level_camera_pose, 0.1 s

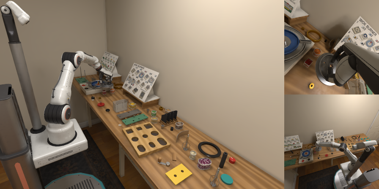R -337 601 1538, 0 100 -1, 82 0 57, 11, tips 25 42 155, 26 86 157, 9 64 89, -14 60 80, -31 59 73. Base. Camera 748, 2 41 91, 100 -5 0
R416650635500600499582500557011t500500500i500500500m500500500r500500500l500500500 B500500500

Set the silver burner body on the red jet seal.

R416650635500600499582501557000t501516493i502485492l501499500 B504555501
